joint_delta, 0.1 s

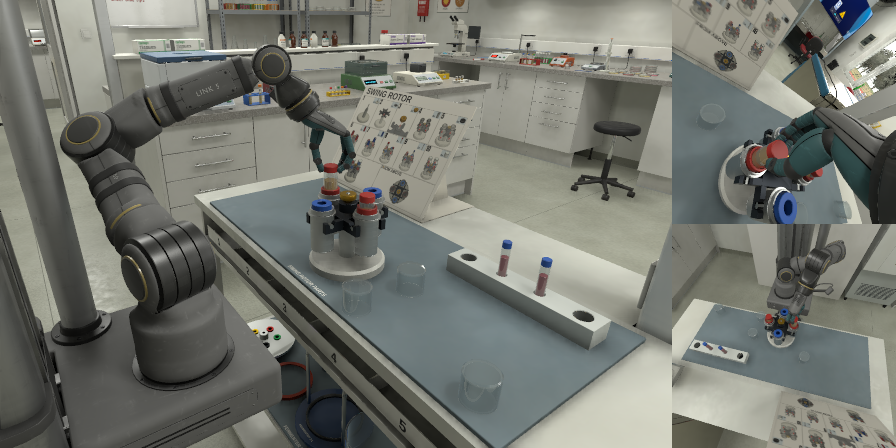R joints -104 67 -124 112 51 72 4, 408 120 194, -1 0 -100, 90 -43 -1, 22, tips 13 21 104, 18 56 105, 4 56 105. Torso joints 502. Base. Camera -66 -589 462, 51 75 -42, 83 -56 1

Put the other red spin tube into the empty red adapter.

R493521516532522481494485t500506499i500497500m500498499
